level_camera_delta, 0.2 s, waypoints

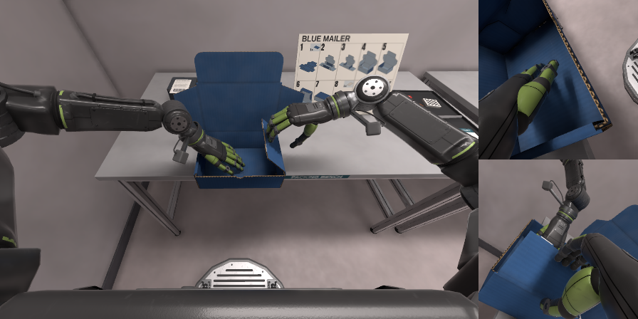R 125 361 349, -40 92 -1, -92 -40 -1, 60, tips 15 9 124, 21 84 125, 5 85 125, -13 85 121, -27 87 110. L -93 481 332, -22 98 -2, -97 -22 -12, 30, tips 55 -104 74, 27 -144 97, 4 -154 101, -17 -145 98, -40 -122 85. Base. Head 0 52. Camera 1314, 0 79 61, 100 0 0

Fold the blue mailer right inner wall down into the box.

R491511501500500498501t500500500i500500500m500500500r500500500l500500500 L497508497498501507485i500501500m501512512r500500500 B500500500
